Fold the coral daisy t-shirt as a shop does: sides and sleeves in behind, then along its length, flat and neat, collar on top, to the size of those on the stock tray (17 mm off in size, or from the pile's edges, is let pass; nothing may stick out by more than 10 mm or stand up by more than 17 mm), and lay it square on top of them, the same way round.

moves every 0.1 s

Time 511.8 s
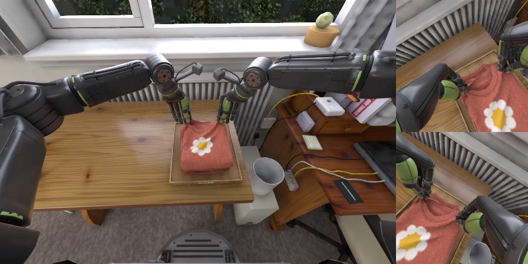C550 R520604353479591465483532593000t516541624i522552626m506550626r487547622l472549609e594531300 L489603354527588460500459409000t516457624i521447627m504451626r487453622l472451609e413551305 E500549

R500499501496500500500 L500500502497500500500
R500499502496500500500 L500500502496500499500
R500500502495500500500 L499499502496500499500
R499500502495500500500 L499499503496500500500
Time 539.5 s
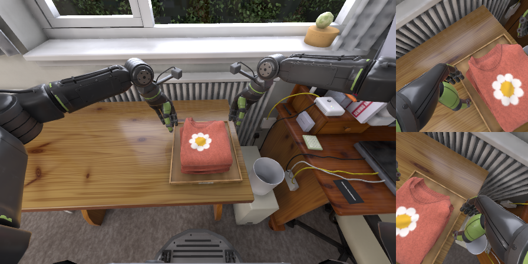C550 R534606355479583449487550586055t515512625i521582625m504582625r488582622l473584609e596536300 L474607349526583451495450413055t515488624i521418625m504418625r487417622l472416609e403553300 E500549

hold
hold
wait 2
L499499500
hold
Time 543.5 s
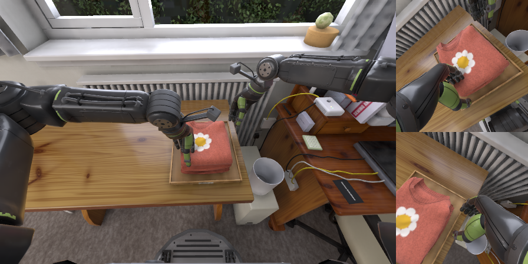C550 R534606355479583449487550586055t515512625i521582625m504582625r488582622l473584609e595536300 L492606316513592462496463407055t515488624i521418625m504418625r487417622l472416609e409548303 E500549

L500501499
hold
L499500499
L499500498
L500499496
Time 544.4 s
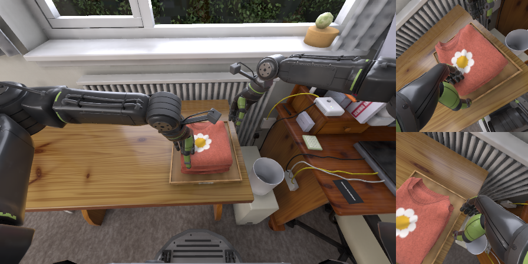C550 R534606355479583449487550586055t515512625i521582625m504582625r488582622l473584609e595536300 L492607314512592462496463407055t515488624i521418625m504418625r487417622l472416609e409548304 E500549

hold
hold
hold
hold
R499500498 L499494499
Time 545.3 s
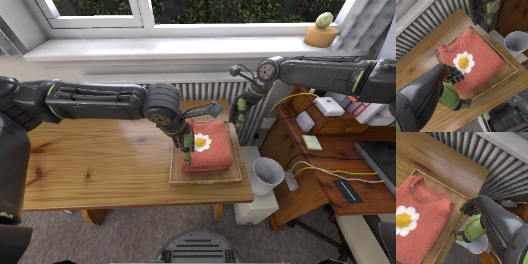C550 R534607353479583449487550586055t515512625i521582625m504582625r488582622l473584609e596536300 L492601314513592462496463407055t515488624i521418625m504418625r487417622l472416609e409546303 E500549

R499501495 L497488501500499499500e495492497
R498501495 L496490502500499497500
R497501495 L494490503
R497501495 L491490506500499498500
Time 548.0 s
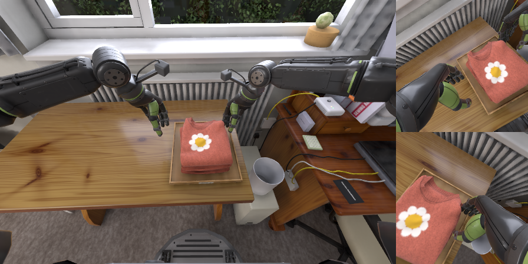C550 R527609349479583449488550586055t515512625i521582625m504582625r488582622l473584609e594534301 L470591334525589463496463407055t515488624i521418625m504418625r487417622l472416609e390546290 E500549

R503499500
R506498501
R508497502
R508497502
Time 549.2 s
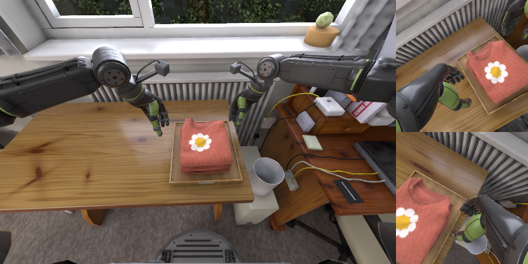C550 R534606355479583449487550586055t515512625i521582625m504582625r488582622l473584609e596536300 L470591334525589463496463407055t515488624i521418625m504418625r487417622l472416609e390546290 E500549

hold
hold
R500495498
R500491498501501499500
R499487498501502499500
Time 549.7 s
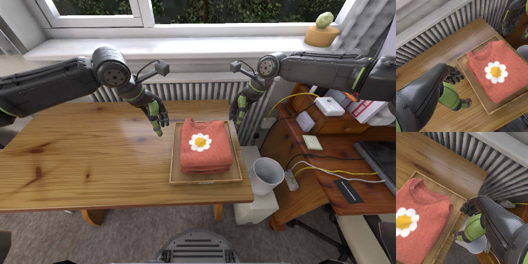C550 R534605355479583449488549586055t515512625i521582625m504582625r488582622l473584609e596535300 L470591334525589463496463407055t515488624i521418625m504418625r487417622l472416609e390546290 E500549

R498486497501502499500
R497485497502502498500e498487497
R497487496502502498500
R496489496502503498500
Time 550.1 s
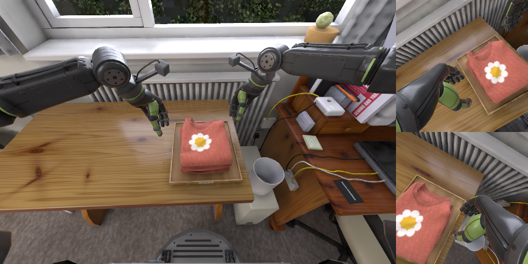C550 R533599354479585452492547588055t515512625i521582625m504582625r488582622l473584609e596530298 L470591334525589463496463407055t515488624i521418625m504418625r487417622l472416609e390546290 E500549

R495492496502503497500
R492495494503503497500
R489497493503503498500
R486498492502503498500
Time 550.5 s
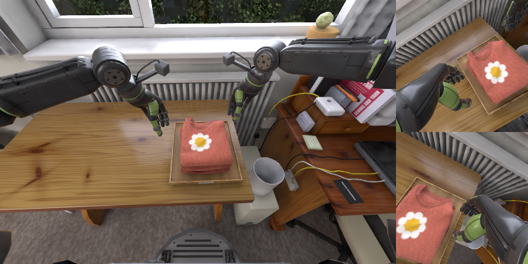C550 R529597352480588457498544590055t515512625i521582625m504582625r488582622l473584609e595526298 L470591334525589463496463407055t515488624i521418625m504418625r487417622l472416609e390546290 E500549

R483498492502503497500
R481498492503503497500
R481498492503503497500
R482498492503504497500e483488504
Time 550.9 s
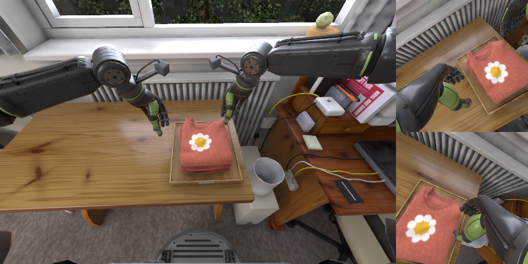C550 R522596349483591461505540592055t515512625i521582625m504582625r488582622l473584609e590522299 L470591334525589463496463407055t515488624i521418625m504418625r487417622l472416609e390546290 E500549

R483498493502503498500e483489504
R484501495502502499500
R487505496501502499500
R491510497
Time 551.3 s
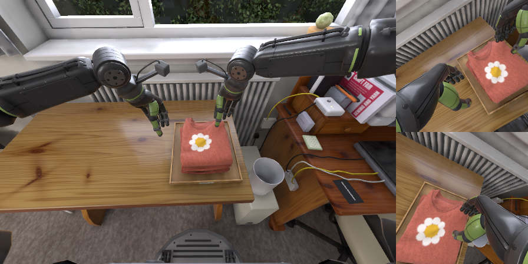C550 R515598347483592464509537592055t515512625i521582625m504582625r488582622l473584609e584519301 L470592334525589463496463407055t515488624i521418625m504418625r487417622l472416609e390547290 E500549

R494514498
R497514498
R499513498
R501510499
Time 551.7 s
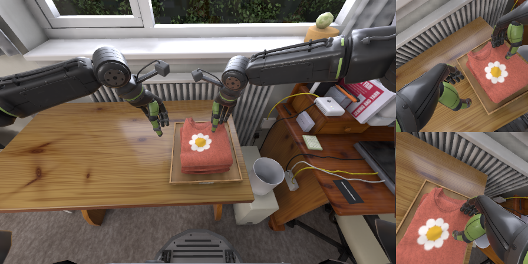C550 R513604346484592464510538592055t515512625i521582625m504582625r488582622l473584609e581522303 L470592334525589463496463407055t515488624i521418625m504418625r487417622l472416609e390547290 E500549

R501508499
R501505500
R502501500
R503499500
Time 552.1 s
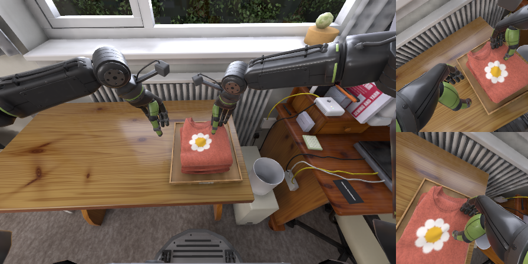C550 R513607347483592464509538592055t515512625i521582625m504582625r488582622l473584609e582524303 L470592334525589463496463407055t515488624i521418625m504418625r487417622l472416609e390547290 E500549

R503499500
R503499500
R503499500
R504500500
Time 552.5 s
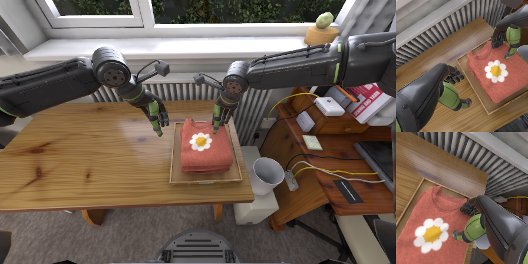C550 R515607347483592464509537592055t515512625i521582625m504582625r488582622l473584609e582524303 L470592334525589463496463407055t515488624i521418625m504418625r487417622l472416609e390547290 E500549

R504500500
R503499500
R502499500m500501500
hold
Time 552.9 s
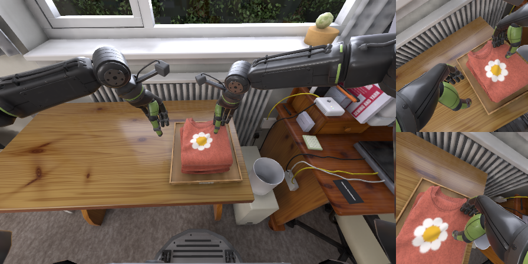C550 R516607347483592464509537592055t515512625i521582625m504581625r488582622l473584609e583524303 L470592334525589463496463407055t515488624i521418625m504418625r487417622l472416609e390547290 E500549

hold
hold
hold
R501494499
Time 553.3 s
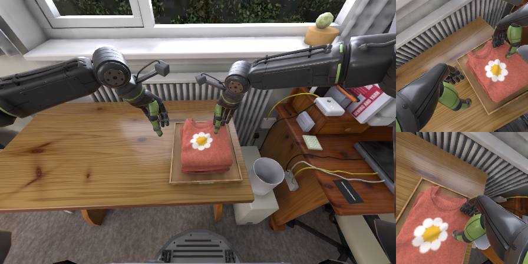C550 R516607347483592464509538592055t515512625i521582625m504582625r488582622l473584609e583524303 L470592334525589463496463407055t515488624i521418625m504418625r487417622l472416609e390547290 E500549

R501488499
R501484499e499490496
R500483499e499491496
R501486499500499501500
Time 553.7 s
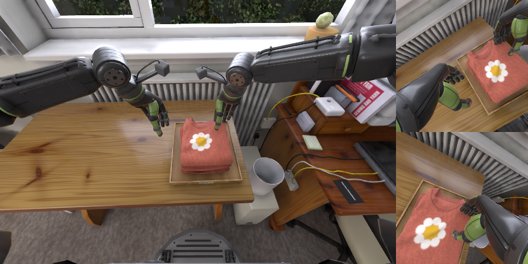C550 R516601347484592464510537592055t515512625i521582625m504582625r488582622l473584609e583521301 L470591334525589463496463407055t515488624i521418625m504418625r487417622l472416609e390546290 E500549

R503491500499498501500
R505495501498497502500
R507496501497496503500
R510496502497496504500
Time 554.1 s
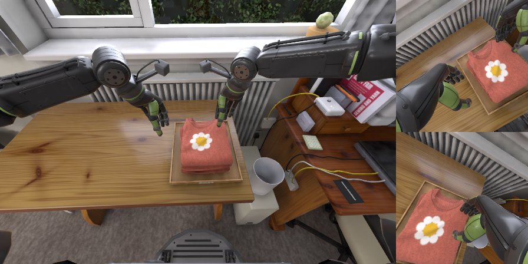C550 R518598348482590461504540591055t515512625i521582625m504582625r488582622l473584609e586522301 L470591334525589463496463407055t515488624i521418625m504418625r487417622l472416609e390546290 E500549

R513497503497496504500
R516498504497496504500
R517498504496496503500
R519498505497496503500
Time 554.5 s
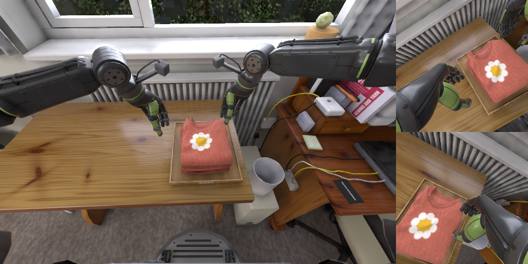C550 R524597350480587455497545589055t515512625i521582625m504582625r488582622l473584609e592526300 L470591334525589463496463407055t515488624i521418625m504418625r487417622l472416609e390546290 E500549

R519499505497496503500
R519499504497496503500
R518499504498497502500e507506498
R515499504499498502500e505503498
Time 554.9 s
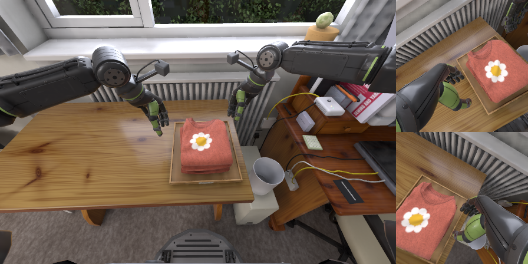C550 R532597352479584450490549587055t515512625i521582625m504582625r488582622l473584609e596530298 L470591334525589463496463407055t515488624i521418625m504418625r487417622l472416609e390546290 E500549

R512499503499498502500
R507499501
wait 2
R500499499
hold
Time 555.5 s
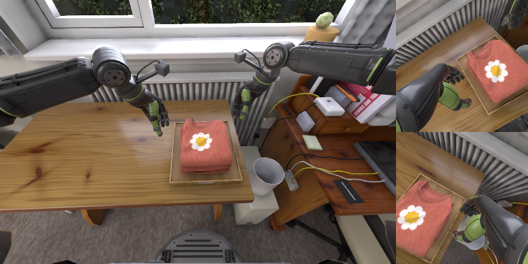C550 R535597353479583449487549586055t515512625i521582625m504582625r488582622l473584609e598531298 L470592334525589463496463407055t515488624i521418625m504418625r487417622l472416609e390547290 E500549

L504499502
L509499506500500501500
L513499508500500502500e513494511
L514499509500500502500
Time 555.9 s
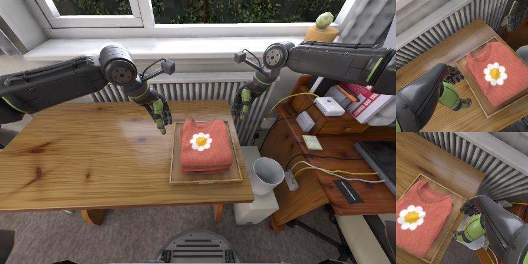C550 R535597353479583449487549586055t515512625i521582625m504582625r488582622l473584609e598531298 L472592336525589463496462407055t515488624i521418625m504418625r487417622l472416609e394545293 E500549

L516500509500500502500
L517500510501500502500
L517501511501500503500
L516502511
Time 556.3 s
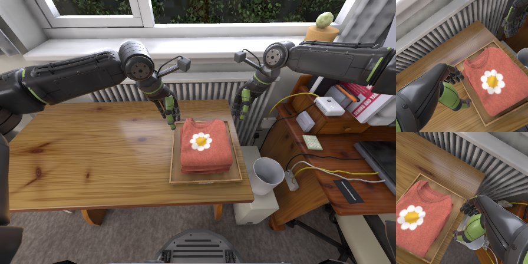C550 R535597353479583449487549586055t515512625i521582625m504582625r488582622l473584609e597531298 L480592341521591463498463407055t515488624i521418625m504418625r487417622l472416609e402544299 E500549

L517502510500499502500
L517503510500499503500
L515504510501500503500
L514504509501500503500
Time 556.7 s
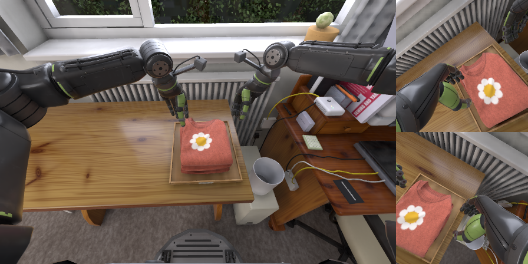C550 R535597353479583449487549586055t515512625i521582625m504582625r488582622l473584609e597531298 L487594346517591463500463407055t515488624i521418625m504418625r487417622l472416609e411544304 E500549

L513505507500500502500
L512507507500500502500
L510511506
L508516504
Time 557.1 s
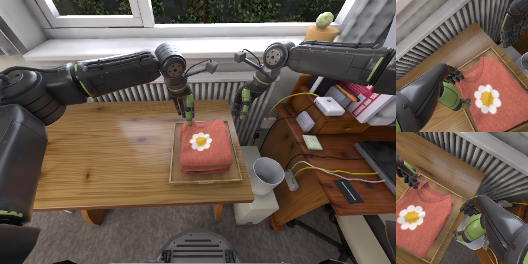C550 R535597353479583449487549586055t515512625i521582625m504582625r488582622l473584609e597531298 L492598350514592463501462407055t515488624i521418625m504418625r487417622l472416609e418545307 E500549

L504516502
L501514500
L500513499
L499510499e500501500
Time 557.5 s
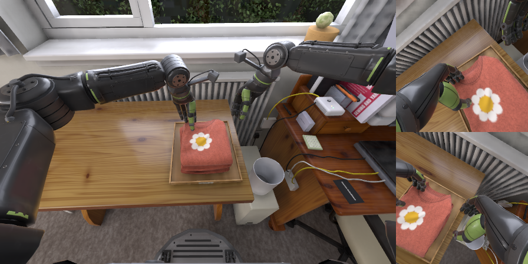C550 R535597353479583449487549586055t515512625i521582625m504582625r488582622l473584609e597531297 L493605351514592463501463407055t515488624i521418625m504418625r487417622l472416609e419549308 E500549

L499505499
L498500499
L498499498
L497500498
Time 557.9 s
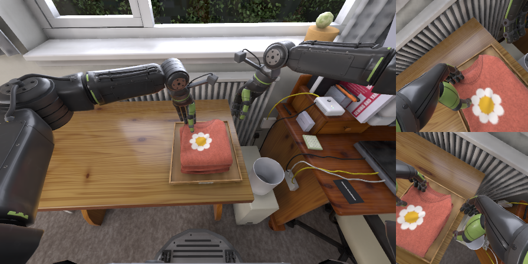C550 R535597353479583449487549586055t515512625i521582625m504582625r488582622l473584609e597531297 L493606350514592463501463407055t515488624i521418625m504418625r487417622l472416609e419548308 E500549

hold
L497499499
L497499498
hold
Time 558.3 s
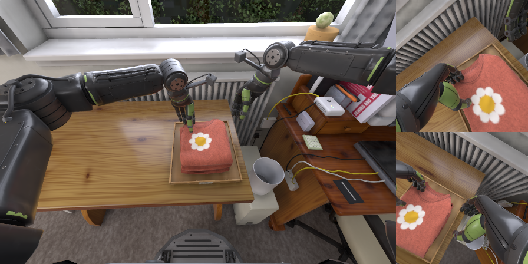C550 R535597353479583449487549586055t515512625i521582625m504582625r488582622l473584609e597531297 L492606350514592463501463407055t515488624i521418625m504418625r487417622l472416609e418549307 E500549

hold
hold
L499494499
L499489499
L499485499
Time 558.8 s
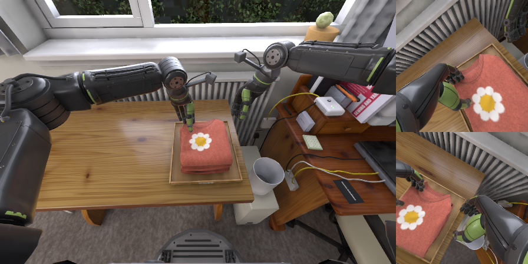C550 R535597353479583449487549586055t515512625i521582625m504582625r488582622l473584609e597531297 L492604350515592463501463407055t515488624i521418625m504418625r487417622l472416609e417548307 E500549

L499484499
L499486499
L498489499499500499500
L495492499498500498500
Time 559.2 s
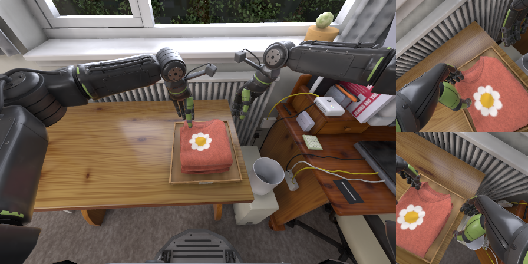C550 R535597353479583449487549586055t515512625i521582625m504582625r488582622l473584609e597531298 L492599350515592463501463407055t515488624i521418625m504418625r487417622l472416609e417545307 E500549

L493494499497500497500
L490495499496500497500
L487496498496500497500
L485496498497500497500
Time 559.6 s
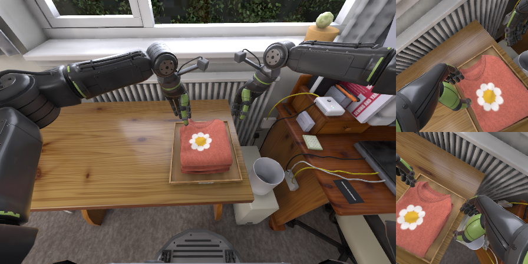C550 R535597353479583449487549586055t515512625i521582625m504582625r488582622l473584609e597531297 L488597350519589458499457410055t515488624i521418625m504418625r487417622l472416609e413546305 E500549

L483496498497500497500
L481497497496500497500
L480498497497500497500
L481499497497500497500
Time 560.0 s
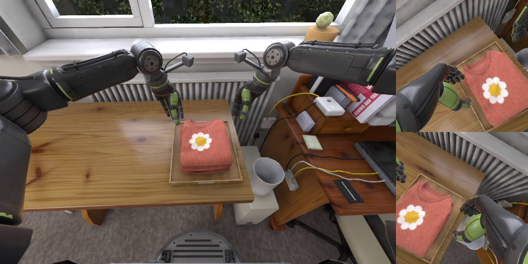C550 R535597353479583449487549586055t515512625i521582625m504582625r488582622l473584609e597531297 L480596349523586454497453412055t515488624i521418625m504418625r487417622l472416609e407548302 E500549

L483499497497500498500
L485499497498500498500
L487499498
L492499498499500499500
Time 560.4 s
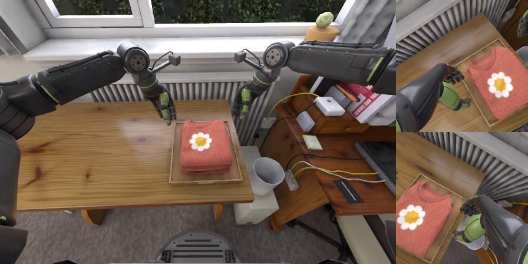C550 R535597353479583449487549586055t515512625i521582625m504582625r488582622l473584609e598531297 L473596348526584452496451413055t515488624i521418625m504418625r487417622l472416609e402549299 E500549

hold
hold
hold
R501496497501500500500t500488500i500512500m500512500r500512500l500510498 L499496498501500500500t500512500i500489500m500489500r500489500l500492499
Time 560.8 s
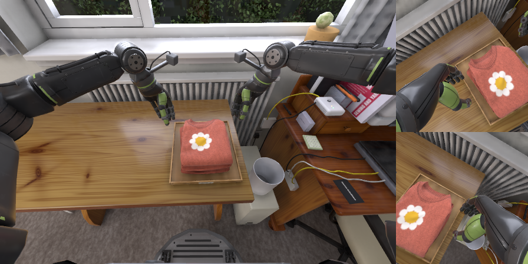C550 R535597353479583449487549586055t515512625i521582625m504582625r488582622l473584609e598531298 L473596348526583451495450413055t515488624i521418625m504418625r487417622l472416609e401549299 E500549

R502492495502500500500t500476499i500520500m500523500r500522500l500519493 L497493495502500500500t500523499i500477499m500477500r500477500l500483495e496492497
R504489493503500500500i500518499m500521500r500518500l500516493 L495490493503500501500t500522498i500479499m500478500r500482499e492492494
R504488492503500500500t500488498r500510499l500509496 L494488492504500501500r500489499l500489495
R505487492503500500500i500505499r500505499l500502500 L493487492504500500500t500504499r500496499
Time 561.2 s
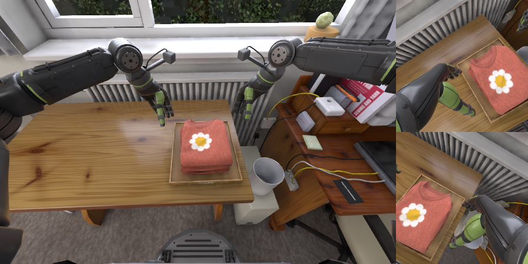C550 R536594351479585452487547588096t515490623i521602625m504605626r488603622l472602603e601529294 L471593346526585454496453412096t515510624i521395624m504395626r487397622l473401605e398547297 E500549

R505485492504500500500 L492487491504500500500
R505484491505500500500r500502500l500501500 L492485491504500500500
R506483490505500500500 L491484490505500500500
R507483489504500500500 L491484489505500500500
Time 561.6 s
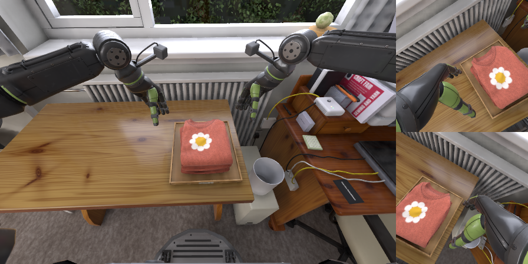C550 R539587348478588458487540591096t515488623i521606624m504606625r488607621l472604602e606526289 L467586342526588460496460408096t515512623i521396625m504394625r487394621l472396602e393545292 E500549

R507483489505499500500 L492484489505500500500
R506483490505500501500e510493486 L492484490504500501500
R506483490504500501500 L491484490504500501500
R506484490504500500500 L492485490505500500500
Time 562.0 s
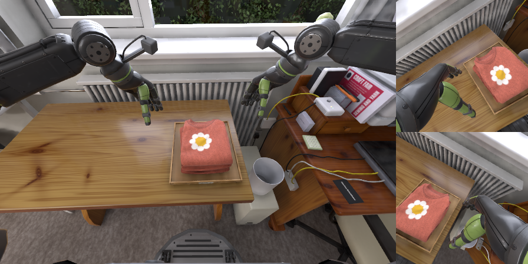C550 R542580344478591464487533593096t515488623i521606624m504606625r488607621l472605602e611524283 L464580338525591467496466406096t515512623i521396625m504394625r487394621l472396602e388542288 E500549

R505485491504500500500 L492487490504500500500
R504486492504500500500 L493488491503500500500
R504488492503500500500 L494488492503500500500
R504490493503500500500 L495490493503500500500
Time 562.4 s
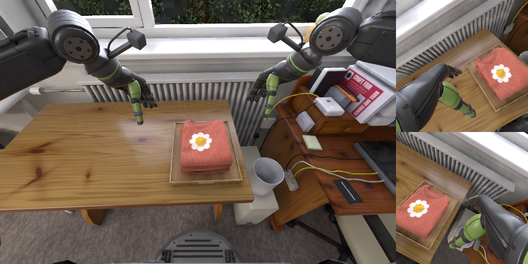C550 R544575341477593470487528595096t515488623i521606624m504606625r488607622l472605602e614523278 L461575335525593472496472404096t515512623i521396625m504394625r487394621l472396602e385541284 E500549

R503492495 L496492495503500500500
R502495497501500500500 L498495497
hold
hold
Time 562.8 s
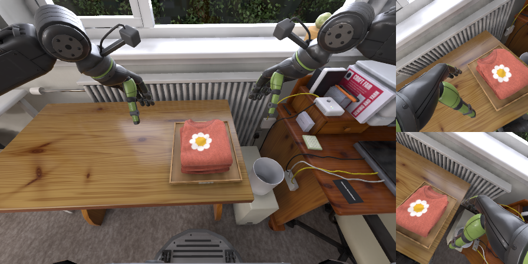C550 R545573340477593472487526596096t515488623i521606624m504606625r488607622l472605602e616523276 L460573333525593475496475403096t515512623i521396625m504394625r487394621l472396602e384541282 E500549

hold
hold
hold
hold
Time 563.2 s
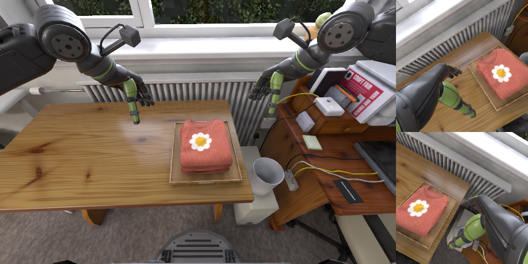C550 R545573340477593472487526596096t515488623i521606624m504606625r488607622l472605602e616523276 L460573333525593474496474403096t515512623i521396625m504394625r487394621l472396602e384541282 E500549

hold
hold
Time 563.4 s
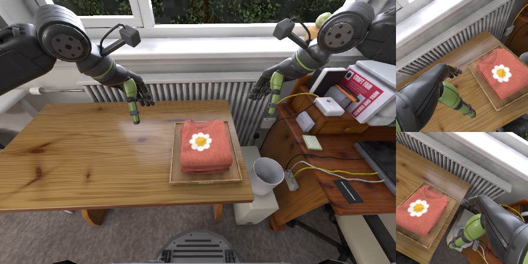C550 R545573340477593472487526596096t515488623i521606624m504606625r488607622l472605602e616523276 L460573333525593474496474403096t515512623i521396625m504394625r487394621l472396602e384541282 E500549

hold
hold
hold
hold
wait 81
done
